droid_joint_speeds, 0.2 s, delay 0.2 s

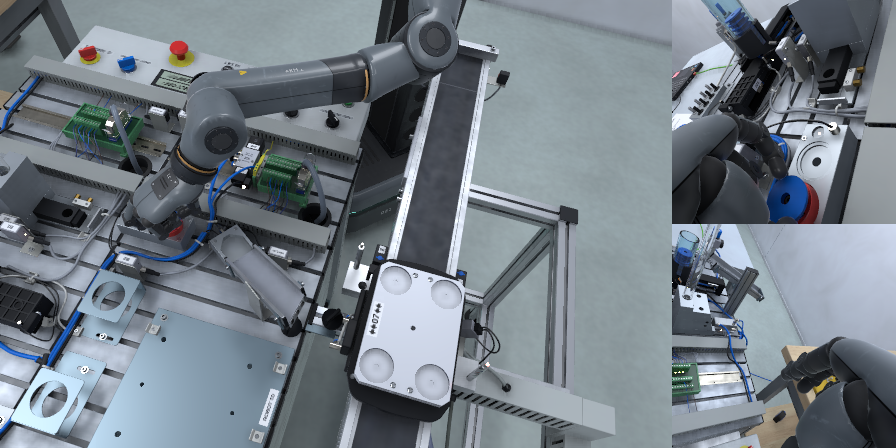R joints 95 45 -61 82 -110 87 -125, 606 3 1134, 0 0 -100, 100 0 0, 96, tips 17 -13 122, 29 106 124, 6 107 125, -18 107 121. L joints 36 50 -26 71 48 -57 17, 704 422 835, 0 0 -100, -100 -5 1, 19, tips 17 -23 107, 26 -71 109, 6 -44 65, -13 -42 58. Torso joints 613. Camera 710 878 1514, -31 -42 -85, -87 49 8

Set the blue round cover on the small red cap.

[0.00, 0.01, 0.00, 0.01, 0.00, 0.00, 0.00, 0.00, 0.000, 0.000, 0.000, 0.000, 0.000, 0.000, 0.000, 0.000, 0.000, 0.000, 0.000, 0.000, 0.06, 0.01, 0.02, -0.10, 0.32, 0.02, -0.51, 0.96, 0.000, 0.000, 0.000, 0.000, 0.000, 0.000, 0.000, 0.000, 0.000, 0.000, 0.000, 0.000, 0.000]
